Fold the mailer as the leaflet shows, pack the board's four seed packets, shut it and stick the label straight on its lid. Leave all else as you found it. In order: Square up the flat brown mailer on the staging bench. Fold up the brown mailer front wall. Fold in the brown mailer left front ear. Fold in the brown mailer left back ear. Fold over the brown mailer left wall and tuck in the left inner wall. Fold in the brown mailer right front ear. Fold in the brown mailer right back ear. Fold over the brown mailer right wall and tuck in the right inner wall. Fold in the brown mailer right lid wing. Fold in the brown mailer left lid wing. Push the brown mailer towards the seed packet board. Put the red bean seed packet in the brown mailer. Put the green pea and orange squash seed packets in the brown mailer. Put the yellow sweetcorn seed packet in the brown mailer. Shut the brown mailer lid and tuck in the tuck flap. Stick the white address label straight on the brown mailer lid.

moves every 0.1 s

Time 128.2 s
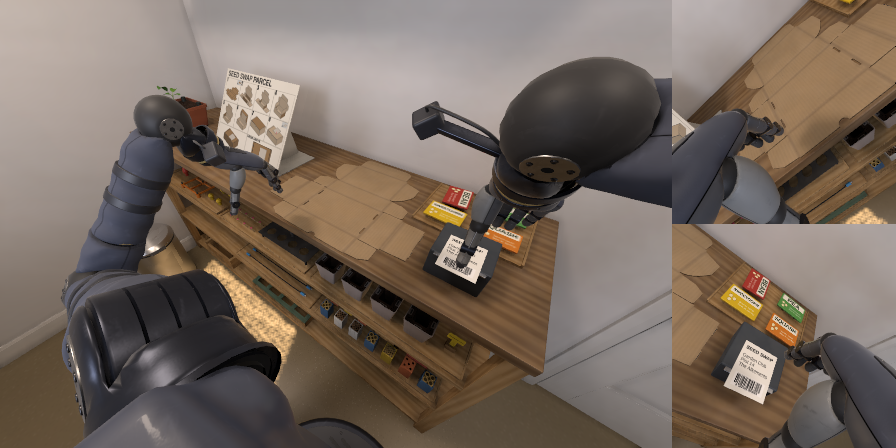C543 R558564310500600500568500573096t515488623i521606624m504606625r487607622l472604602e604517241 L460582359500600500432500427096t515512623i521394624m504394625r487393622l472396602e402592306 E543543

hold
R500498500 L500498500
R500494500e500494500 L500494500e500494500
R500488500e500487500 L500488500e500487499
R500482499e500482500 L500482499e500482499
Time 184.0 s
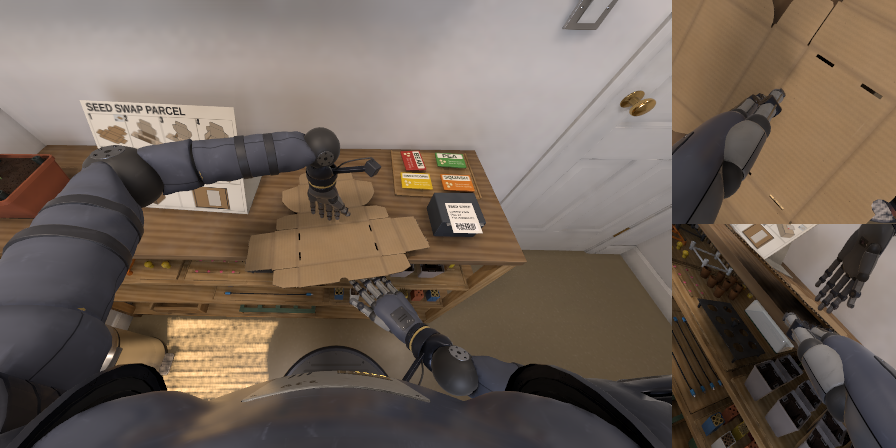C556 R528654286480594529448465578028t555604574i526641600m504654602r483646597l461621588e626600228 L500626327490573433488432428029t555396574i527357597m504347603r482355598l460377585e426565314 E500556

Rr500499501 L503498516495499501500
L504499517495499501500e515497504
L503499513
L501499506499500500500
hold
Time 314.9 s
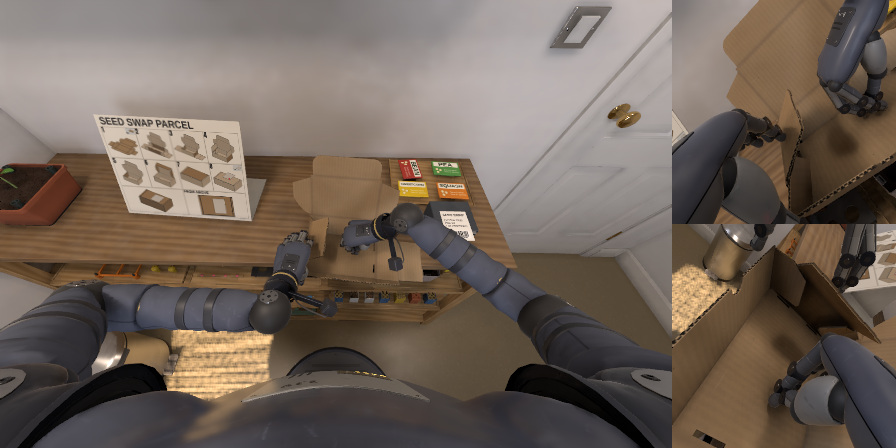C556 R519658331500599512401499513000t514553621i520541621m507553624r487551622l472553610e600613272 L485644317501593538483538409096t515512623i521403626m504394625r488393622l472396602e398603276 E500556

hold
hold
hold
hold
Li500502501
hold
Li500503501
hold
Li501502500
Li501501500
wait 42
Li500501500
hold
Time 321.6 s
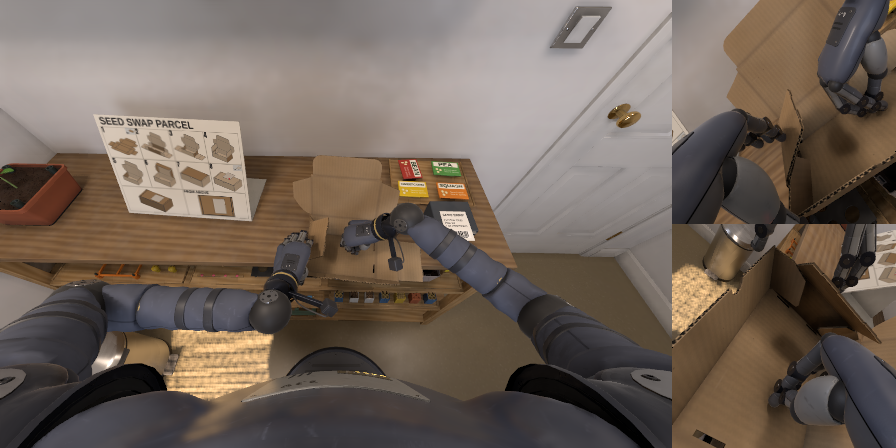C556 R519658331500599512401499513000t514553621i520541621m507553624r487551622l472553610e600613272 L484643317501592539484538409095t515510623i521404627m504396625r488396622l472397603e398603276 E500556

L498500498506497501500t500493501m500503500r500501500l500501501
L498499497507496501500t500494501i500500499m500506500r500504500l500504502
L498499496508496501500t500490502i500499500m500503501r500507500l500505503
L499499496508496500500t500478502i500506501m500506501r500508500l500505502
L499498497508495500500t501469500i500514501m500508501r500506500l500503501e507507497
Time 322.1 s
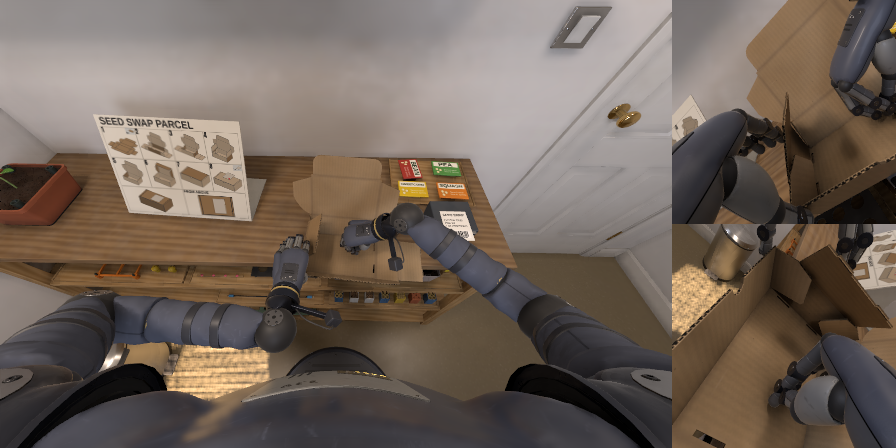C556 R519658331500599512401499513000t514553621i520541621m507553624r487551622l472553610e600613272 L483642315497586551491551414073t515493626i520407627m504403626r488404622l472405607e401607273 E500556

L498498497508495501500t502467497i500517500m500509500
L498499498508496501500t502467493i500517499m500509499
L500499501t501479495i500511499
L501500504t501482492i501519495m500517498r500508500l500508502
L502501507499500500500t500492496i501516496m500518498r500517500l500516502
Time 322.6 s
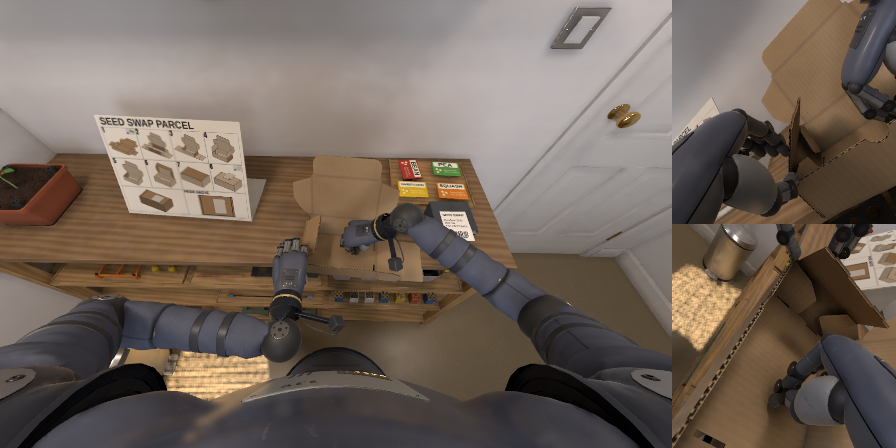C556 R519658331500599512401499513000t514553621i520541621m507553624r487551622l472553610e600613272 L482641316493581559494558419017t517457619i520429625m504421625r488411622l472410608e403610272 E500556

L503501508498500500500t498519503i501501499m500509500r500518500l500517502
L503502506497501501500t498535506i501486501m500493501r500503500l500502500
R500501501500500500500 L500501500500500500500t499541504i501476501m500484502r500491500l500490500
L499503498t500537501i501478499
R500502501 Lt501536499i501485498
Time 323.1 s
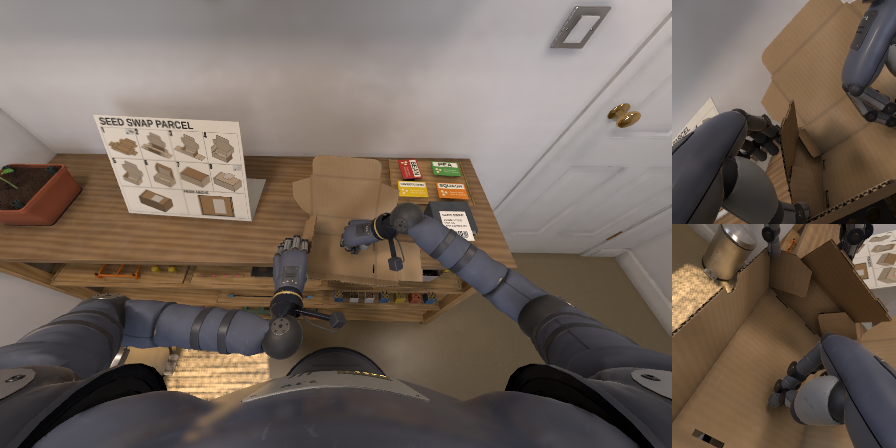C556 R518658331500599512401499513000t513553621i520541621m507554625r487551622l472553610e600613271 L482641316493581558495558418071t515497624i521407625m504413626r488413622l472410609e403610272 E500556

Lt501520497i501493499
Li501498500
Lt501504500i501502501
Lt500499500i500505501
Lt500495500i500506501
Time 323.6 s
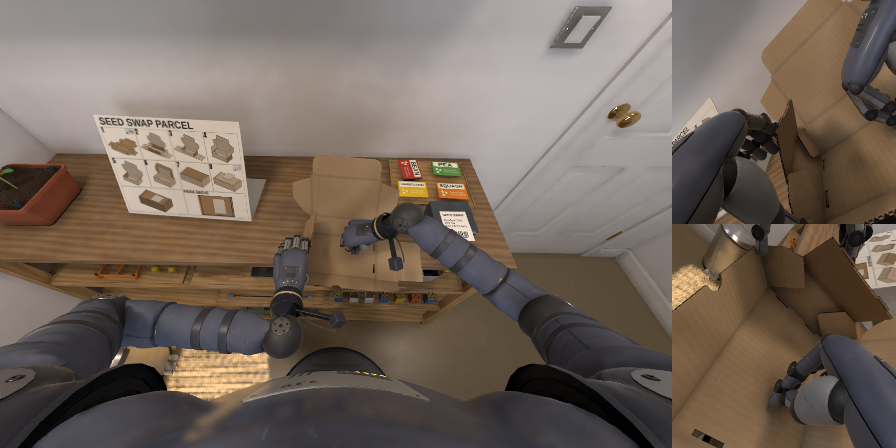C556 R519658331500599512401499513000t513553621i520541621m507554625r487551622l472553610e600613271 L482641316493581558495558419084t516507623i521405625m504413626r488413622l472410609e403610272 E500556

R500503500 L500499501495500500500t499492500i500507501
R500505500 L501496502490499500500t499489502i500507501
R500506500 L501495502488498500500t499491502i500507501
R500507500499501500500 L501495502488498500500t500494501i500506500
R500508500 L501495503487499500500t500497500i500505500
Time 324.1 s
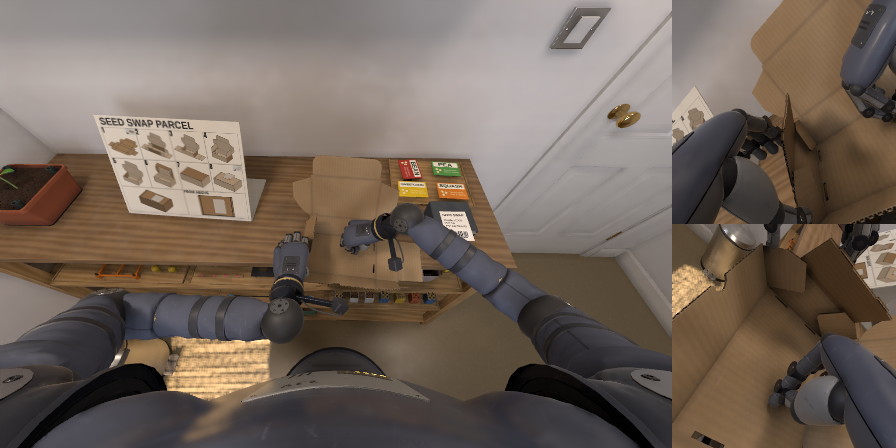C556 R518658331500599512401498514000t513553621i520541621m507554625r487551622l472553610e600613271 L483640317492591542497542409067t515495625i521413625m504412626r488413622l472410609e404609274 E500556

R500509500 L501496503487499500500e503495511
R501510500 L501496503488499500500
R501511500500501499500 L501496503488499500500t500503500i501499500m500497499r500496500l500497499
L501498500492499500500t500506500i501494500m500494499r500493500l500495498
Rm498486495 L501501497t500503500i501496500m500497500r500497500l500498499
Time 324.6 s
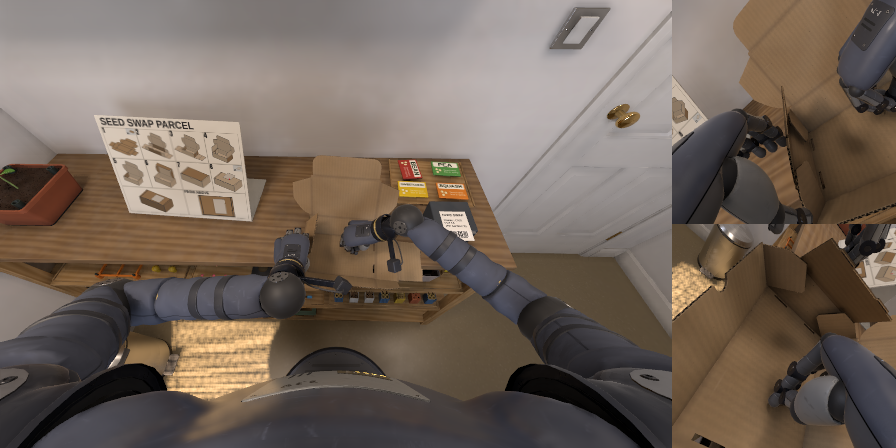C556 R518658332500599513401498514000t514553621i520541621m507553624r487551622l472553610e600613271 L483638316492597524499524403073t515498624i521410625m504408625r488408622l472407608e406608279 E500556

L500503496500499500500t500509500i501488500m500491500r500491499l500493497
L500503495501499500500t500503500i501493500m500497500r500497499l500496499
L501503495t500510499i501487498m500490500r500490500l500493497
L501503496501500500500t500510498i500490497m500490500r500490500l499492496
L500504498505500500500i500491498
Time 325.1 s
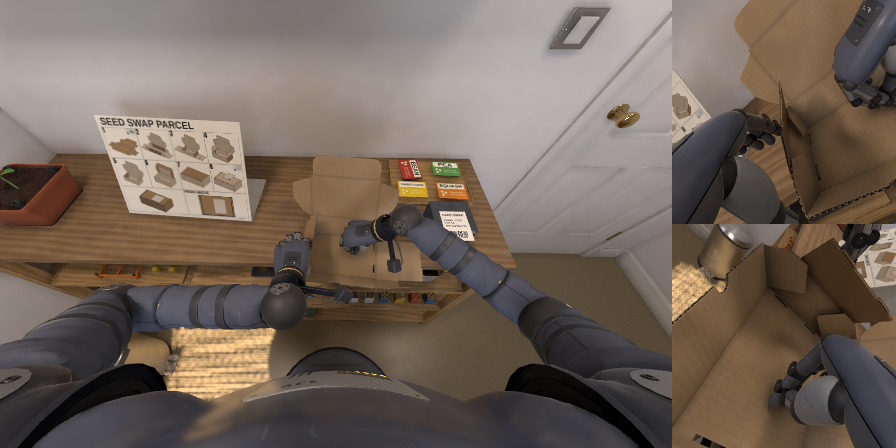C556 R518658331500599513401498514000t513553621i520541621m506553624r487551622l472553610e600613271 L483639313492596527500527404096t515510623i521394623m504396625r487395622l472399604e407609277 E500556

L499506501509501501500t500504499i500495498
L499508503512501501500i500499499l500498499
L499508503512501500500i500502500e498501495
L500508502512501500500i500504502
L500508502511501500500i500506503
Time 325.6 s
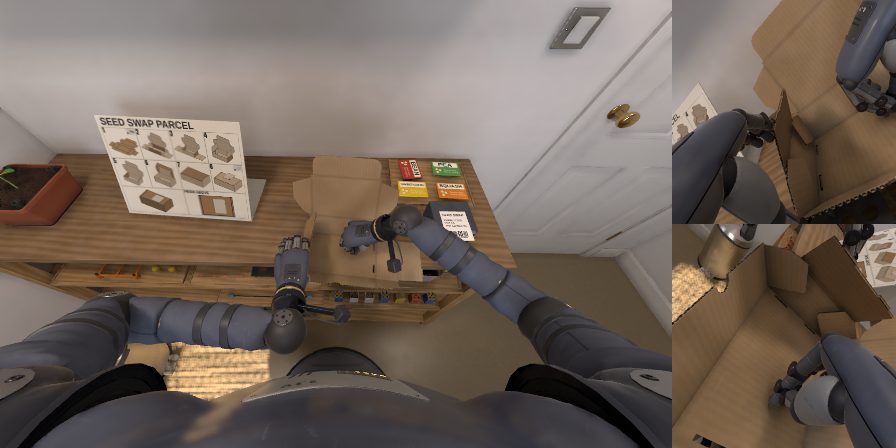C556 R518658331500599513401498514000t513553621i520541621m506553624r487551622l472553610e600613271 L483642314491588548498548412096t515512623i521392623m504394625r487393622l472396602e405610274 E500556

L500506502507501500500i501508503
Li501509503
Li501508502
Li501507501
Li501505501
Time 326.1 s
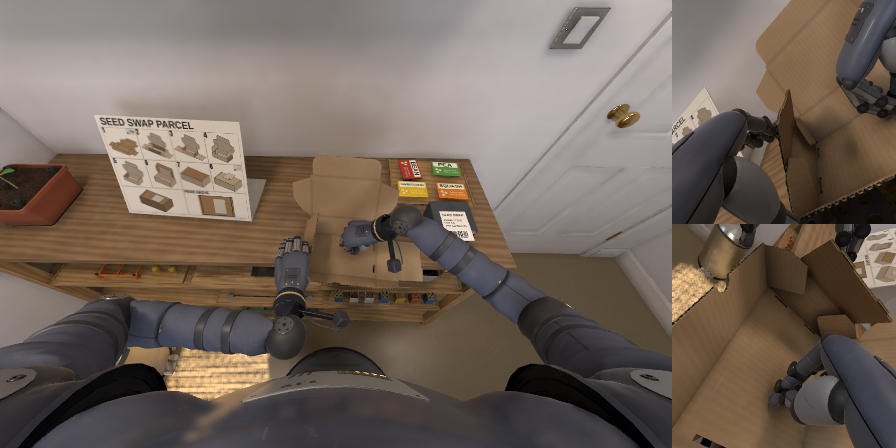C556 R518658331500599513401498514000t513553621i520541621m506553624r487551622l472553610e600613271 L483643314492585551498551414096t515512623i521401626m504394625r487393622l472396602e405611273 E500556

Li501504501
hold
Li500505501
hold
Li500505501
Li500505501
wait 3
Li501503501
hold
Li501502501
Li501501500
Li501500500
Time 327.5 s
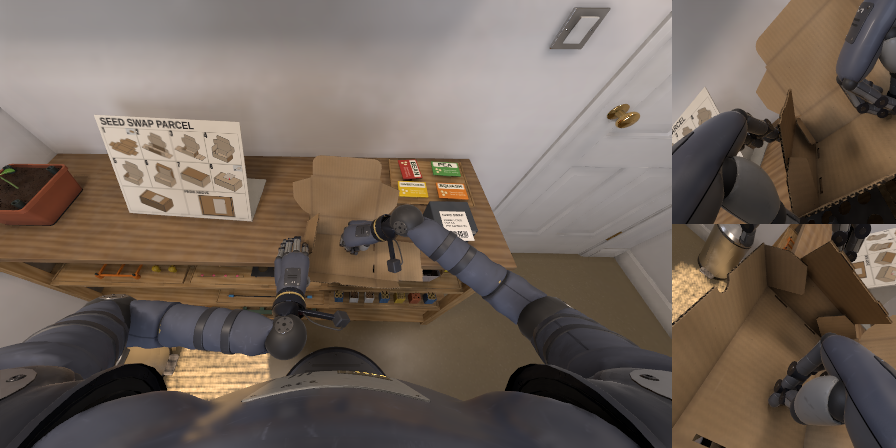C556 R518658332500599513401498514000t513553621i520541621m506553624r487551622l472553610e600613271 L483643314492585551498551414096t515512623i521404627m504394625r487393622l472396602e405611273 E500556

hold
L500501502i501499500
hold
Li501499499
Li501499499
Li501498499
Li501501501
hold
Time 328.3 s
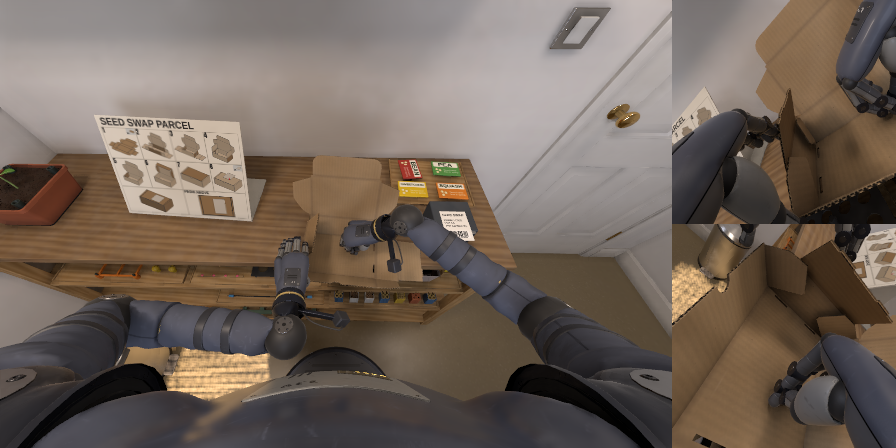C556 R518658331500599513401498514000t513553621i520541621m506553624r487551622l472553610e600613271 L483643314492585551498551414096t515512623i521402626m504394625r487393622l472396602e405611273 E500556

Li500502501
Li500500499
Li500499499
Li500498499
hold
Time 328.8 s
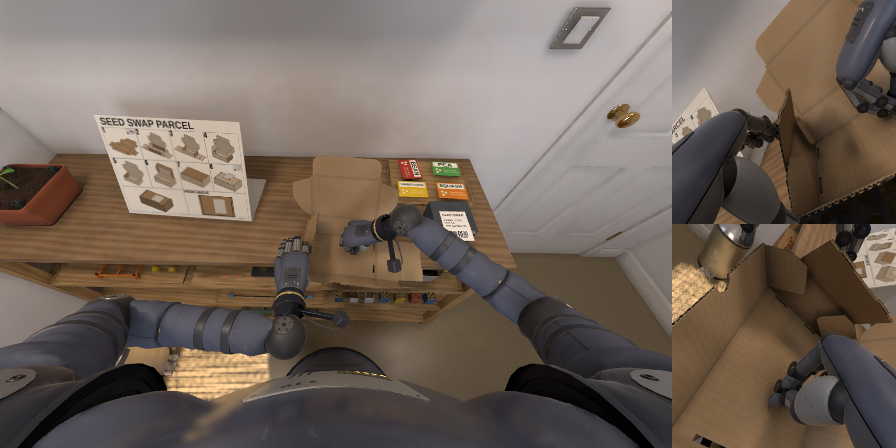C556 R518658331500599513401498514000t513553621i520541621m506553624r487551622l472553610e600613271 L483643314492585551498551414096t515512623i521402626m504394625r487393622l472396602e405611273 E500556

Li501500500
Li501501501
Li501502501
Li501503501
hold
hold
Li500501500
hold
hold
hold
Li501502501
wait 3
Li500501500
Li500500499
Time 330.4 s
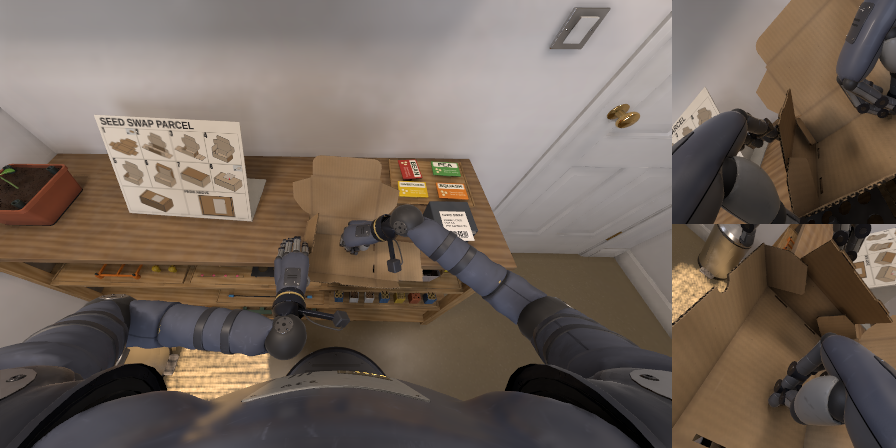C556 R518658331500599513401498514000t513553621i520541621m506553624r487551622l472553610e600613271 L483643314492585551498551414096t515512623i521402626m504394625r487393622l472396602e405611273 E500556

Li500499499
hold
hold
Li501501500
Li501502501
hold
Li501503501
Li501503501
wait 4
Li500501500
hold
hold
Li501501500
hold
hold
Li500502501
Li500501500
Li500502500
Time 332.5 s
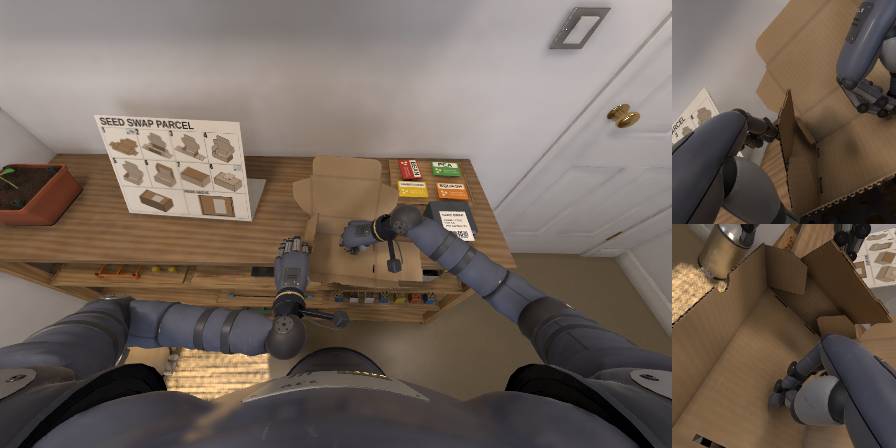C556 R518658331500599513401498514000t513553621i520541621m506553624r487551622l472553610e600613271 L483643314492585551498551414096t515512623i521402626m504394625r487393622l472396602e405611273 E500556

hold
hold
hold
Li501502501
hold
Li501503501
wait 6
Li500502500
hold
hold
hold
L500501504
L500501506
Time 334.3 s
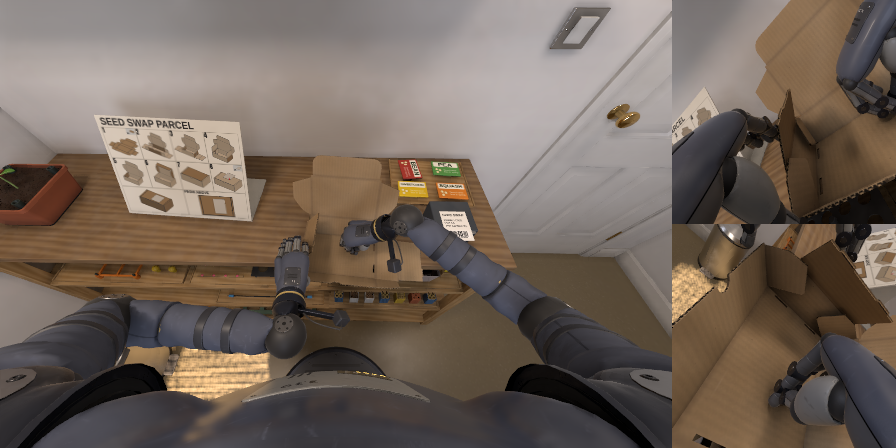C556 R518658332500599513401498514000t513553621i520541621m506553624r487551622l472553610e600613271 L483643315492585551498551414096t515512623i520404626m504394625r487393622l472396602e405611273 E500556

L500501507i501502501
L500501508i501502501
L500501508
L500501508i501501500
L501501508i501500500
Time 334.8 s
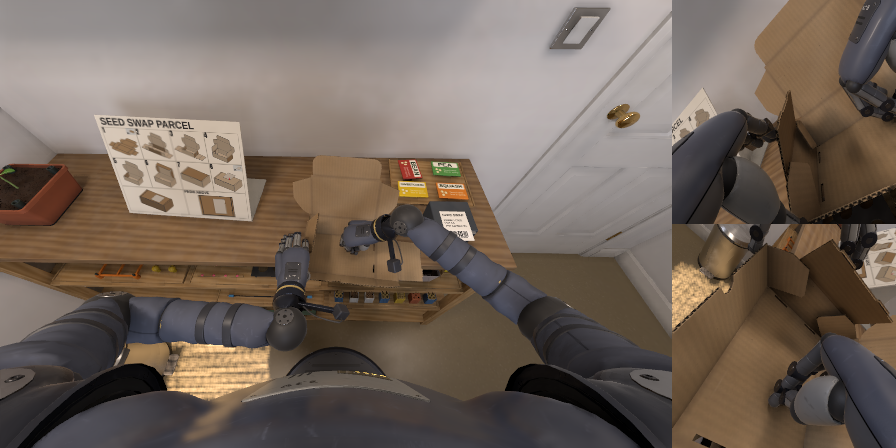C556 R518658332500599513401498514000t513553621i520541621m506553624r487551622l472553610e600613271 L483643318492586551498551414096t515512623i521406627m504394625r487393622l472396602e405610274 E500556

L501501508i501498499
L501501508i501499500
L500500508
L501500508i500501501e500496506
L501501508t501499500i500499500
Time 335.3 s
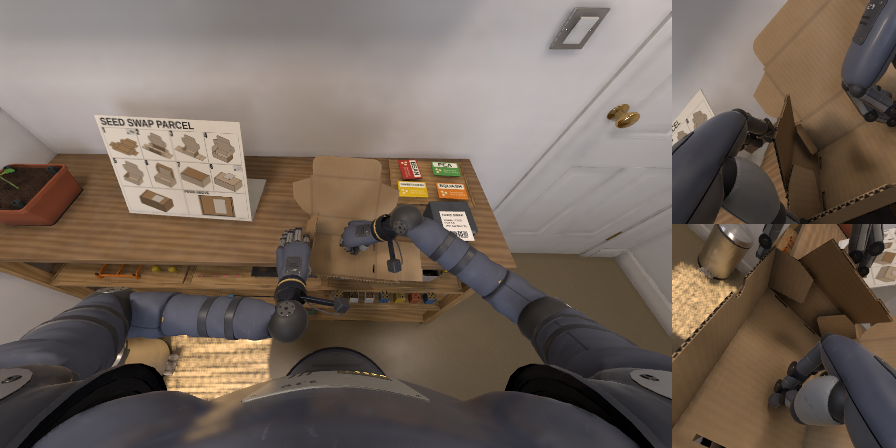C556 R518658332500599513401498514000t513553621i520541621m506553624r487551622l472553610e600614271 L483643321492585551498551414096t515513622i521405627m504394625r487393622l472396602e405609275 E500556

L501501508499501500500i500498499
L501501508i500497499
L501500508t500498500i501496499
L501500508i501498500
L501500508t500497501i501499500
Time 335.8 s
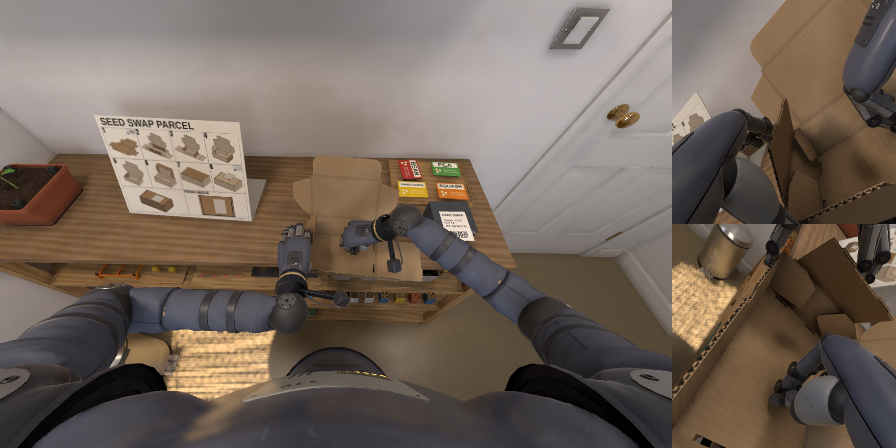C556 R518658332500599513401498514000t513553621i520541621m506553624r487551622l472553610e600614271 L483642324492586551497551414096t515512622i521401626m504394625r487393622l472396602e405608277 E500556

L502500508499501500500t500496501
L502501508t501494502
L501501508t501495501i501499499
L501500507
L501501505
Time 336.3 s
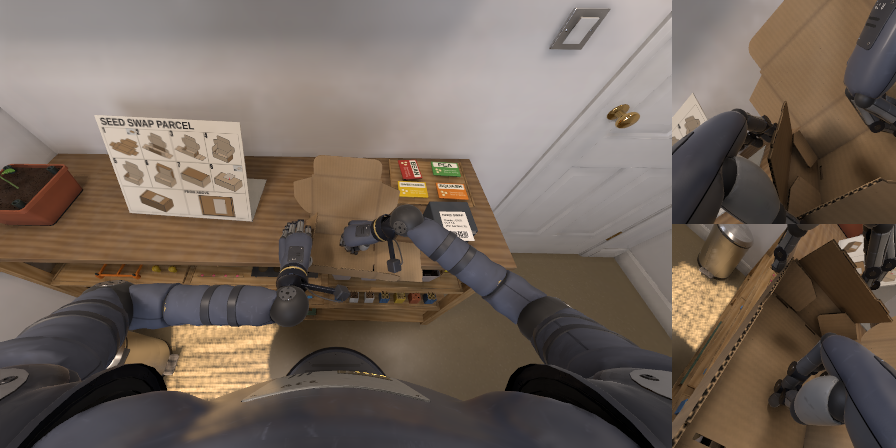C556 R518658332500599514401498515000t513553621i520541621m506553624r487551622l472553610e600614271 L484642326492586550497550413096t515510623i521401625m504394625r487393622l472396602e405608278 E500556

hold
Lt502497501i501501501
Li501502501
Li501503501
Li501503501
Li501503501
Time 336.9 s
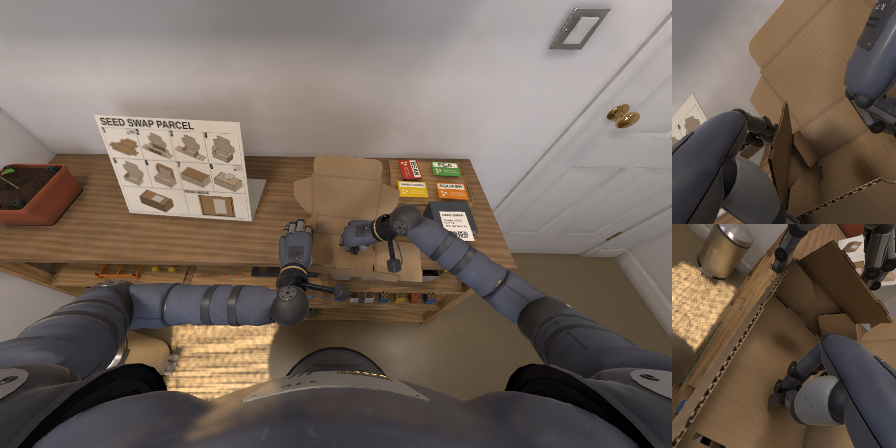C556 R518658332500599514401498515000t513553621i520541621m506553624r487551622l472553610e600613271 L484642326493586550497550414096t515511623i521402626m504394625r487393622l472396602e405608278 E500556

Lt502497501
hold
Lt503497501
Li500502500
Li500501500
hold
Li500502501
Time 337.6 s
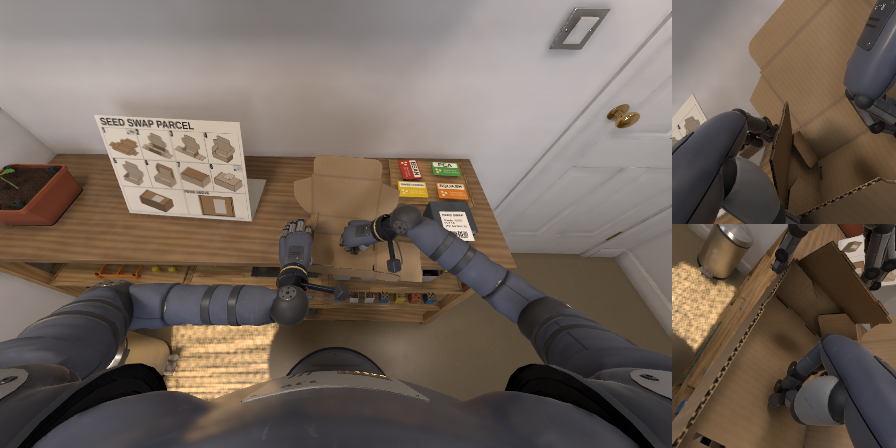C556 R518658332500599514401498515000t513553621i520541621m506553624r487551622l472553610e600614271 L484642326493586550496550414096t516511623i521402626m504394625r487393622l472396602e405608278 E500556

hold
Li501502500
Lt502498500i501501500
Li501500500
Li501500500
hold
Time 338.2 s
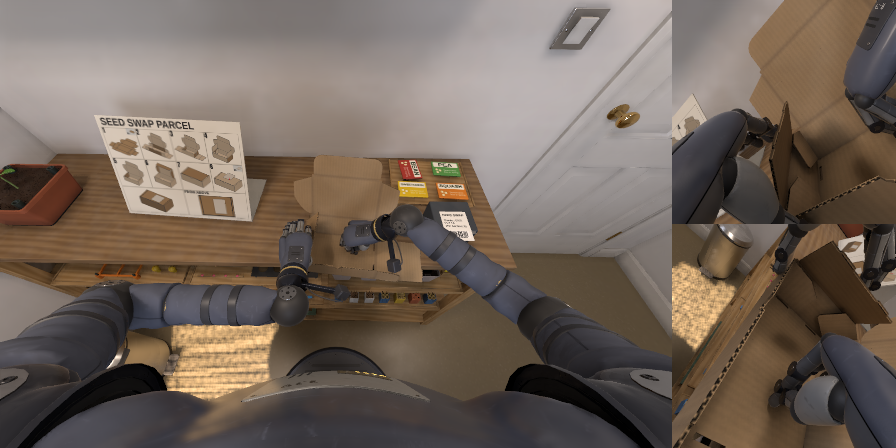C556 R518658332500599514401498515000t513553621i520541621m506553624r487551622l472553610e600614271 L484642326493586550496550414096t516510623i521402626m504394625r487393622l472396602e405608278 E500556

Lt501498501
Lt501497501
hold
Lt501497500
Lt501498500i501501500
hold
Li500502501
Li500504501
Li500503501
Lt500498501i501502500
Li501501500
hold
Li501502501
hold
Li501502500
Li501501500
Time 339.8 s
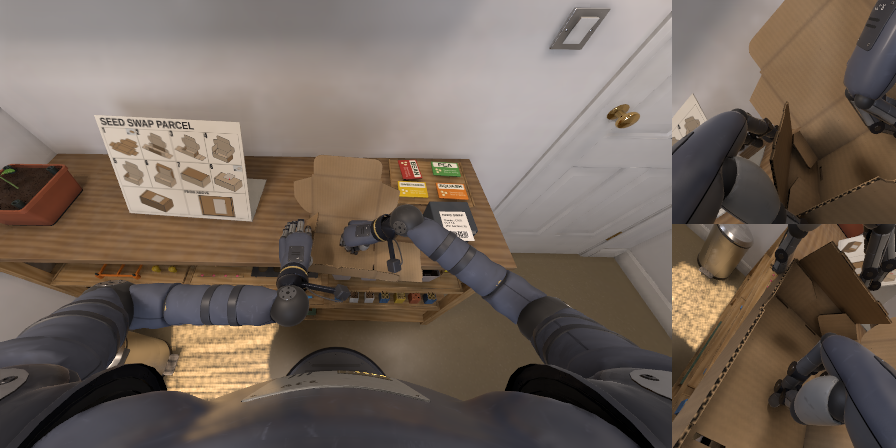C556 R518658332500599514401498515000t513553621i520541621m506553624r487551622l472553610e600614271 L484642326493586550497550414096t515510623i521403626m504394625r487393622l472396602e406608278 E500556

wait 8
Lt500498500
hold
hold
hold
hold
hold
hold
Li501502500
hold
Li501503501
Li501502501
Li501503501
hold
hold
Li500502500
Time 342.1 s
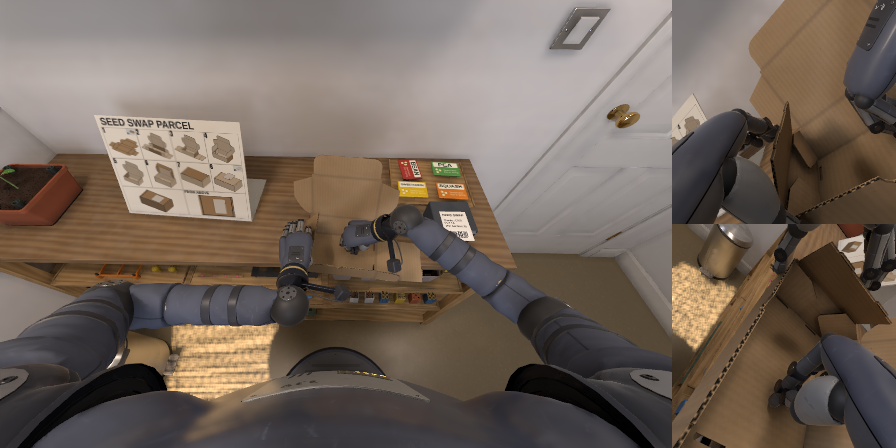C556 R518658332500599514401498515000t513553621i520541621m506553624r487551622l472553610e600614271 L484642326493586550497550414096t515510623i521403626m504394625r487393622l472396602e406608278 E500556

hold
Lt501498500
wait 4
Li501503501
hold
hold
Li500504501
Li500503501
hold
Li501502500
Lt500498500i501501500
hold
Li501500500
L501501502499500500500
L501501502498502500500
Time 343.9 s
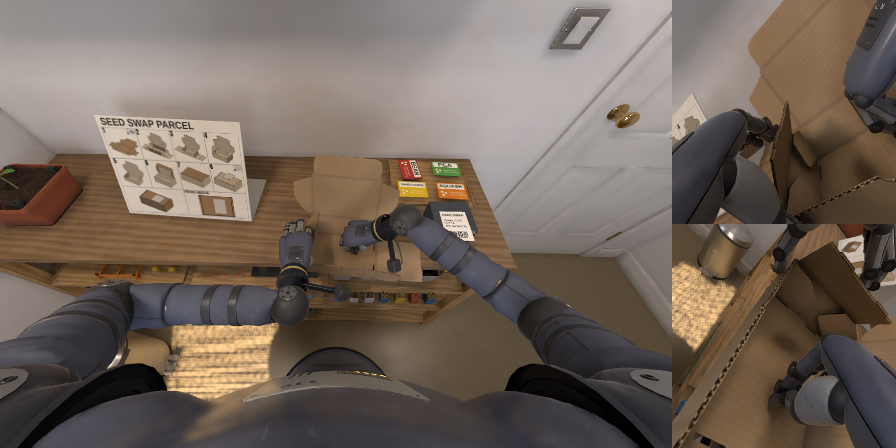C556 R518658332500599514401498515000t513553621i520541621m506553624r487551622l472553610e600614271 L484642326493586550496550413096t515509622i521402626m504394625r487393622l472396602e406608278 E500556

L501502502496504499500
L502503503495505498500
L502503503495505498500
L501503503495505499500
L501503503495505499500
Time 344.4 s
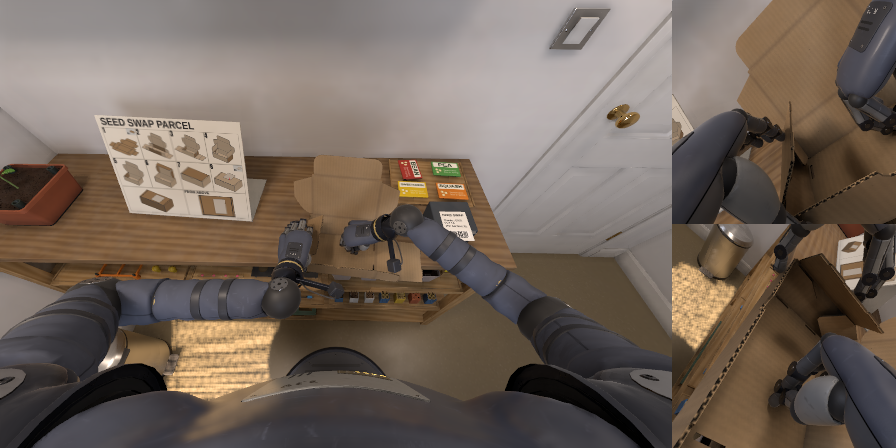C556 R518658332500599514401498515000t513553621i520541621m506553624r487551622l472553610e600613271 L485643327499590543490543410095t516509622i520403626m504394625r487393622l472396602e402605278 E500556

L502504503494504499500i501501500
L502505504493503499500
L501506504493503499500i501502501
L501506504493503499500i501503501
L501506504492503499500i501503501e497493507
